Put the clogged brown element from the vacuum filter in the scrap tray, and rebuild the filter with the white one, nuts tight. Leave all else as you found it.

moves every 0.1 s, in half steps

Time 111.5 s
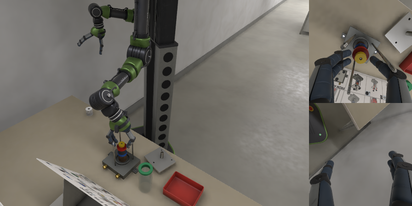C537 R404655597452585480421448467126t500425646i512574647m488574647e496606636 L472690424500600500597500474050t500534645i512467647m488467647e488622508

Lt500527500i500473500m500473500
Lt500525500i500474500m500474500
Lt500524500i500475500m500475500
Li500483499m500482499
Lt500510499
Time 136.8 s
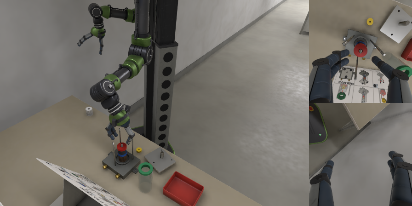C537 R404655597452585480421448467126t500425646i512574647m488574647e496606636 L472682424500600501589500455053t500536645i512466647m488465646e489622512

hold
hold
hold
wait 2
L501520502
L501540502
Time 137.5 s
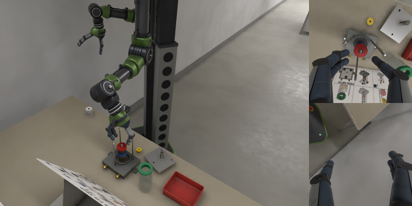C537 R404655597452585480421448467126t500425646i512574647m488574647e496606636 L472683424500600500589500455053t500536645i512466647m488465646e489622512

L501560502
L500564500
L500568500
L500566500
L499562502
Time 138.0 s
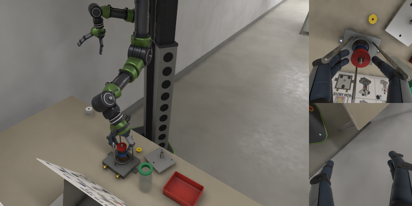C537 R404655597452585480421448467126t500425646i512574647m488574647e496606636 L472697424500600501589500455053t500536645i512466647m488465646e489622510

L501552502
L501534502
hold
hold
Lt500496500i500505500m500504500
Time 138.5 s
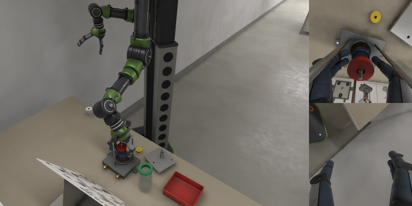C537 R404655597452585480421448467126t500425646i512574647m488574647e496606636 L472704424500600501589500455053t500536645i512466647m488465646e488622509

Lt500495500m500505500
Li500505500
Lt500495500i500506500m500505500
Lt500495500i500506500m500505500
Lt500495500i500506500m500505500
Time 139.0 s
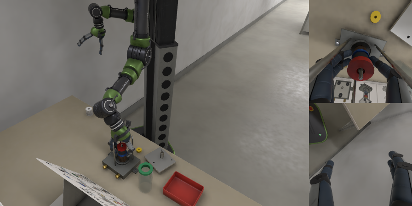C537 R404655597452585480421448467126t500425646i512574647m488574647e496606636 L472704424500600500589500455040t500529645i512473647m488471646e488622509

Lt500495500i500506500m500505500
Lt500501500i500501499m500504500
Lt500501500m500505500
Lt500497499i500504499m500501500
Lt500490498i500507499m500503499
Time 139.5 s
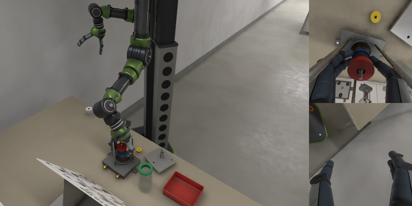C537 R404655597452585480421448467126t500425646i512574647m488574647e496606636 L472703424500600500589500455036t500528646i512475647m488476647e488622509

Lt500487497i500509498m500504498
L499496502t500489497m500506498
L499478502i500509498
L499456502
L499438502
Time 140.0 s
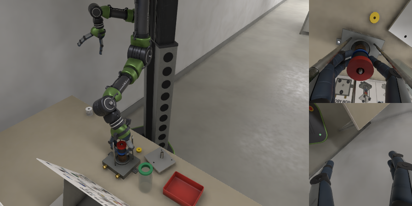C537 R404655597452585480421448467126t500425646i512574647m488574647e496606636 L472700424500600500589500455033t500526645i512475647m488476646e488622509

L501430502
L501428502t500490497i500510497m500507498
L499428502t500488497i500511497m500508498
L500420500
L499412502i500512497
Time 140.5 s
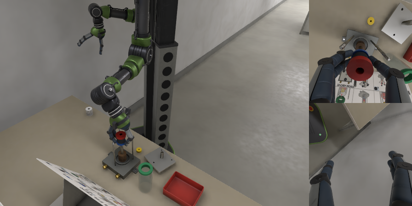C537 R404655597452585480421448467126t500425646i512574647m488574647e496606636 L472684424500600500589500455033t500526645i512475647m488476646e489622512

L495400509500502500500
L485398523500506500500
L464422552500520500500t500488497m500509498
L443454581500532500500
L428480602500540500500
